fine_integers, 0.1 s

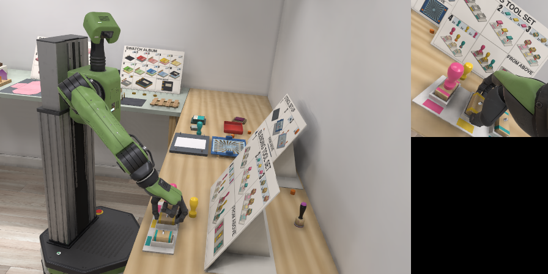R 572 -500 38, -1 4 -100, 98 21 0, 45, tips 16 16 124, 24 76 126, 6 76 125, -10 42 56. Base. Camera 850 -1332 675, -20 90 -39, 96 26 10
57219,-50006,3838,-19560,-24184,-377,4486,1558,1591,12447,2373,7577,12551,633,7577,12534,-989,4219,5602,0,0,0

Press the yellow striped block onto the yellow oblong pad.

57219,-50019,4065,-19519,-24133,-443,3195,1605,1533,12447,2376,7628,12550,634,7628,12534,-984,4142,5631,-3,0,-3
